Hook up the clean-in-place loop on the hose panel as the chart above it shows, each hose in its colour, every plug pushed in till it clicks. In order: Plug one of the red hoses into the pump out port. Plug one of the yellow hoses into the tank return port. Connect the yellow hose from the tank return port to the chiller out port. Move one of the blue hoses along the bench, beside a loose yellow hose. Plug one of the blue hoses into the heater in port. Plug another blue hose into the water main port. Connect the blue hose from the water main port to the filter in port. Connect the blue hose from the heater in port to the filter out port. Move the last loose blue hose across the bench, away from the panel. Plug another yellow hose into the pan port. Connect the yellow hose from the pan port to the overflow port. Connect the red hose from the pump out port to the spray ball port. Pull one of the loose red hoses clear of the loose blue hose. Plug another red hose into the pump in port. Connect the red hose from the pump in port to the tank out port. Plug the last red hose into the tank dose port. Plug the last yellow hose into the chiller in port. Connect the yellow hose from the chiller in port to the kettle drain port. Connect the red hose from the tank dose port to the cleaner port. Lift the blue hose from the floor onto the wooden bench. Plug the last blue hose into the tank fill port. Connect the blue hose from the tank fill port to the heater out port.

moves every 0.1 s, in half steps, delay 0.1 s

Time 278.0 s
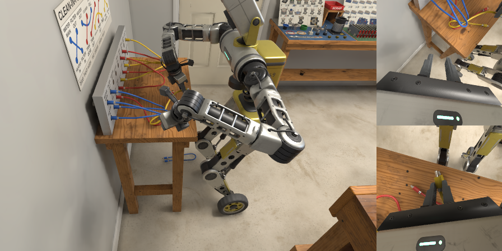C544 R500678507530594519553500415016e485628569 L488646401469583547583500556030e573622360

R480488592497498505500
R481486593499498506500
R480486592499498506500
R480486589497498505500e560480583
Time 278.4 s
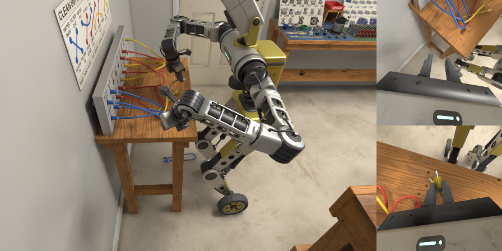C544 R496675527526595517554500416016e495626589 L488646402469583547583500556030e573622360

R481486588497500505500
R485484585498504507500
R483480584498506507500
R482478582495508507500
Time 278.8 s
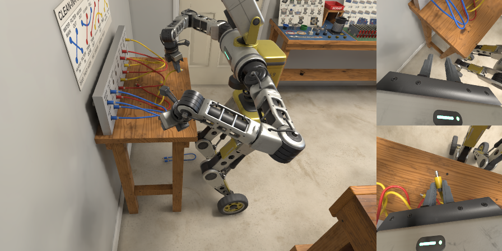C544 R493672546521597514553501415016e510622604 L488646402469583547583500556030e573622360

R483476576495510507500
R486478568498508507500
R492486540
hold
